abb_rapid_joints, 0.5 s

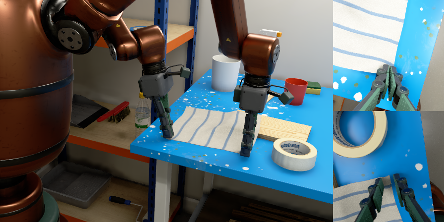R joints 27 136 -74 126 117 -33 78, 218 -659 28, 3 1 -100, -100 -3 -3, 25. L joints 130 -21 -88 84 97 -50 42, 212 -430 22, 5 -24 -97, -100 -3 -5, 1. Torso joints 355. Camera -709 -777 522, 85 33 -41, 38 -92 5
T_ROB_R: MoveAbsJ [26.8,136.1,-74.2,126.0,117.5,-33.0,78.0], vmax, fine, tool0;
T_ROB_R: g_MoveTo 25.0;
T_ROB_L: MoveAbsJ [129.6,-20.6,-88.5,84.3,97.4,-49.9,42.3], vmax, fine, tool0;
T_ROB_L: g_MoveTo 1.5;
Set_torso [354.7];

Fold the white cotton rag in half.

T_ROB_R: MoveAbsJ [26.3,135.6,-74.3,126.0,116.8,-32.3,78.5], vmax, fine, tool0;
T_ROB_L: MoveAbsJ [129.3,-20.9,-88.9,84.0,97.3,-49.6,42.3], vmax, fine, tool0;
T_ROB_L: g_MoveTo 0.1;
